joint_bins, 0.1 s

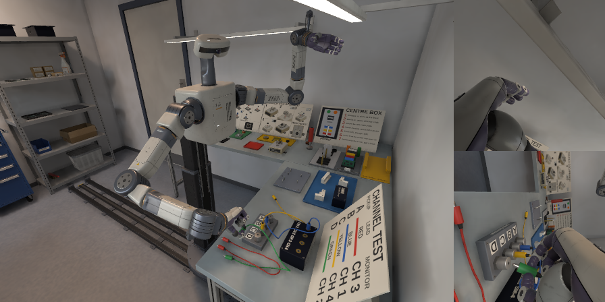R joints -2 57 -5 95 -65 73 46, 448 -328 112, 54 38 -75, -46 88 12, 1, tips 18 35 106, 18 57 108, 6 45 63, -10 43 56, -22 42 51. L joints 78 46 -6 107 77 -90 105, 509 244 722, 34 -93 -14, -92 -36 16, 96, tips 15 12 123, 21 -106 124, 4 -106 125, -13 -107 122, -28 -104 102. Torso joints 823. Base. Camera 763 -825 722, -55 72 -43, 81 58 -6

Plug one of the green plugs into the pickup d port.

127 118 129 126 129 125 109 0 128 126 130 128 130 129 128 128 128 128 128 128 128 129 127 128 128 128 128 128 128 128 255 128 128 128 128 128 128 128 128 128 128 128 128 128 128 128 128 128 128 128
